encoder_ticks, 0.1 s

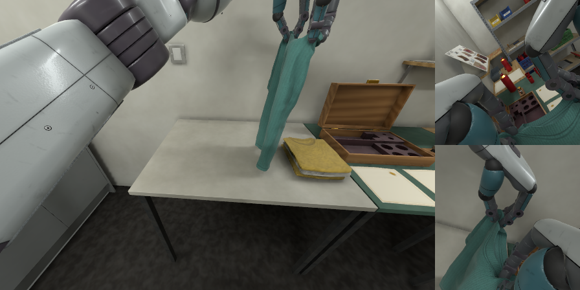R joints 155 44 -76 101 79 -112 73, 714 -207 462, 0 -1 -100, 91 -41 0, 0, tips 26 52 152, 30 73 154, 5 58 153. L joints 144 0 -64 36 117 -84 -45, 859 -196 464, 1 -24 -97, 1 97 -24, 0, tips 24 -51 151, 32 -70 155, 6 -66 153. Torso joints 277. Base. Head 3 35. Camera 266 5 443, 82 4 -57, 5 -100 0
3808,2548,1180,3195,2944,769,2883,0,26,52,152,30,73,154,5,58,153,3683,2045,1323,2458,3381,1090,1541,0,24,-51,151,32,-70,155,6,-66,153,277,0,0,2048,2082,2447

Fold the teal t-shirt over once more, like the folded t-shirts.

3801,2540,1181,3204,2943,769,2901,0,25,78,140,29,55,147,6,50,148,3666,2072,1328,2502,3379,1102,1552,0,25,-76,140,29,-49,146,6,-59,149,277,0,0,2048,2082,2447
